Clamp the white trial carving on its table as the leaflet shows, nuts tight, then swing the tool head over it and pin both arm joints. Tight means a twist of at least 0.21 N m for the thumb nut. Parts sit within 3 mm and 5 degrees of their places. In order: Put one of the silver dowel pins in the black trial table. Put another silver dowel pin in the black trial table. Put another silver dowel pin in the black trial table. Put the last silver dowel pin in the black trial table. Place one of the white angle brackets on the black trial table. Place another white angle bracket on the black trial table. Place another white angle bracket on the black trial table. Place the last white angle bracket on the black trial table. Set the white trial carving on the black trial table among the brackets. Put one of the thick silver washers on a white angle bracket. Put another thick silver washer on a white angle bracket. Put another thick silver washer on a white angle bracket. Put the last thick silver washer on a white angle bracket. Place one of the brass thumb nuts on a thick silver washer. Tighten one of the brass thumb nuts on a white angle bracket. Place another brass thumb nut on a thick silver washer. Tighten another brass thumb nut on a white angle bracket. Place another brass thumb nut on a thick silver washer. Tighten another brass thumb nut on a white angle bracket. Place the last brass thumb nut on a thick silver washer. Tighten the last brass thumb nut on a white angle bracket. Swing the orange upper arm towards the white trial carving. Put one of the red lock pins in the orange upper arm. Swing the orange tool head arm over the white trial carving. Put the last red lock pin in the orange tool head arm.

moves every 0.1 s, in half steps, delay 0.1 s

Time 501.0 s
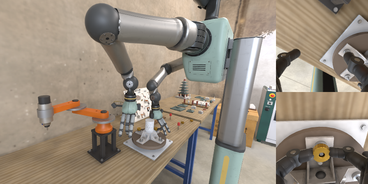C511 R536608463508599494579490440019t500480628i523586642m500517630r477579645e560504526 L491580411500600500515500599074t500547645i523399631m500455646r477399631e476473348

R503498499500512500500
R503498499500512500500
R503498499500512500500
R503498499500512500500t500513493i500501499m500477486r500499500
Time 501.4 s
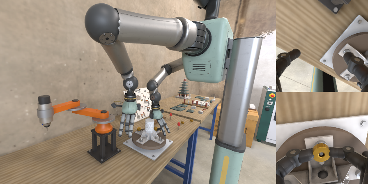C511 R536608463507599493575490435019t500480628i523586642m500517630r477579645e561505527 L491580411500600500515500599074t500547645i523399631m500455646r477399631e476473348

R503498499500512500500
R502498501500512500500
R502498501500512500500i500498501
R502496501502512501500i500496502
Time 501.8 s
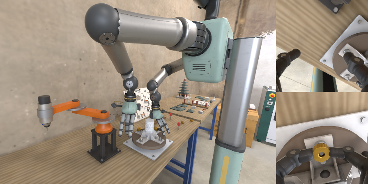C511 R535608463507599492569490428019t500480628i523586642m500517630r477578645e562506527 L491580411500600500515500599074t500547645i523399631m500455646r477399631e476473348

R502498501500498500500
hold
Ri500497501
hold
